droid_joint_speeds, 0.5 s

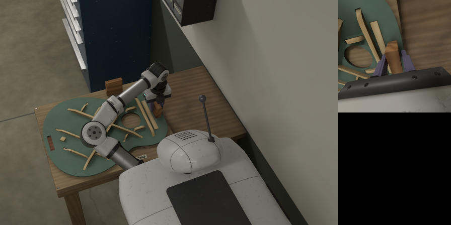R joints -45 112 72 109 63 99 -69, 648 -111 45, 0 0 -100, -1 -100 0, 35. Torso joints 456. Base. Camera -342 364 1404, 54 -30 -78, -40 -91 7

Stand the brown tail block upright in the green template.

[0.04, 0.12, -0.17, -0.32, -0.11, 0.25, 0.32, 0.68, 0.000, 0.000, 0.000, 0.000]
